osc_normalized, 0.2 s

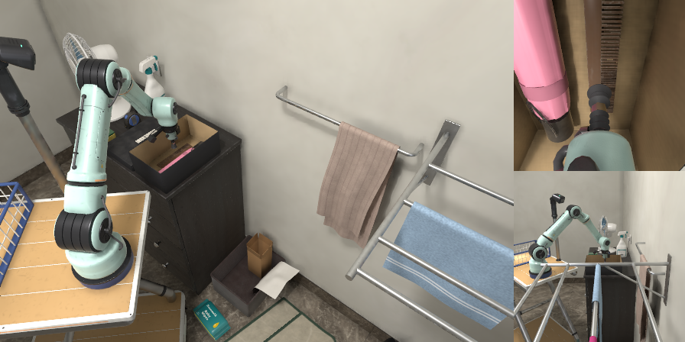R 439 478 58, 0 0 -100, -85 52 0, 40. Camera 673 -676 1068, 7 69 -72, 99 -10 -1

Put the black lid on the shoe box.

[-0.009, 0.007, 0.316, 0.000, 0.000, 0.000, -1.00]
